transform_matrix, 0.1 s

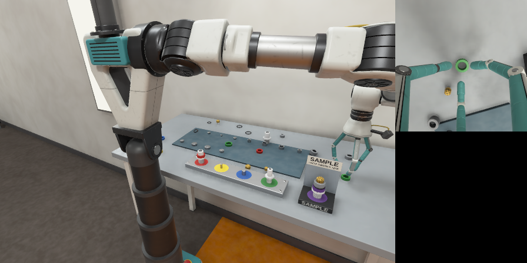R 389 -627 43, 0 0 -100, -57 82 0, 40, tips 0 -26 199, 23 13 199, -23 13 200. Base. Camera -466 -507 561, 78 47 -42, 48 -87 -8
matrix: -0.822 -0.569 -0.003 0.389 -0.569 0.822 0.002 -0.627 0.001 0.004 -1.000 0.043; gripper: 0.040; thumb: 0.000 -0.026 0.199; index: 0.023 0.013 0.199; middle: -0.023 0.013 0.200
base: 0.000 0.000 0.000

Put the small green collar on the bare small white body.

matrix: -0.822 -0.569 -0.003 0.388 -0.569 0.822 0.002 -0.627 0.001 0.004 -1.000 0.022; gripper: 0.039; index: 0.022 0.013 0.200; middle: -0.023 0.014 0.200
